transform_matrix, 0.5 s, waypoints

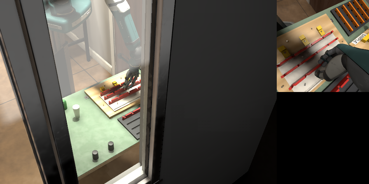R 502 -113 79, -25 -56 -79, 15 78 -61, 21, tips 15 28 124, 24 65 125, 6 65 125. Base. Camera 1104 -1374 1257, -29 69 -66, 92 39 1
matrix: -0.957 0.145 -0.250 0.502 0.266 0.782 -0.564 -0.113 0.114 -0.606 -0.787 0.079; gripper: 0.021; thumb: 0.015 0.028 0.124; index: 0.024 0.065 0.125; middle: 0.006 0.065 0.125
base: 0.000 0.000 0.000

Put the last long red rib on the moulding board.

matrix: -0.580 0.733 -0.354 0.541 0.804 0.448 -0.390 -0.136 -0.128 -0.511 -0.850 0.079; index: 0.024 0.065 0.126
